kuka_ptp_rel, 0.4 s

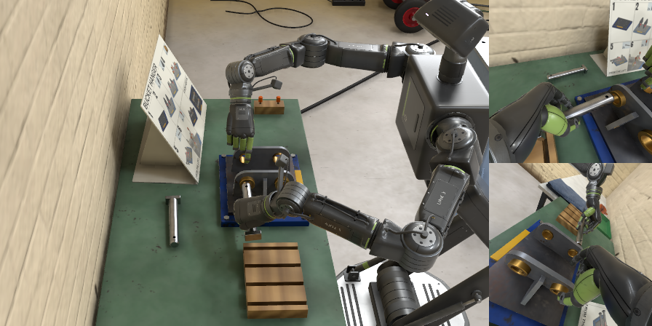R joints 90 15 -83 59 115 -71 -50, 559 17 963, -1 1 -100, -2 100 1, 41, tips 15 8 124, 15 85 126, 6 43 74, -10 40 66, -21 40 59. L joints 65 61 -61 93 90 -53 39, 555 245 934, -8 -58 -81, -100 0 10, 9, tips 17 -30 124, 15 -63 125, 7 -45 63, -10 -43 56, -22 -41 51. Torso joints 366. Base. Camera 646 1501 2072, -4 -79 -61, -100 3 3

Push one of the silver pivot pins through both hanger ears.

R: GRIP(41.1)
L: PTP_REL {A1 -0.05, A2 0.08, A3 0.05, A4 -0.09, A5 0.14, A6 -0.01, A7 -0.21}
L: GRIP(0.0)
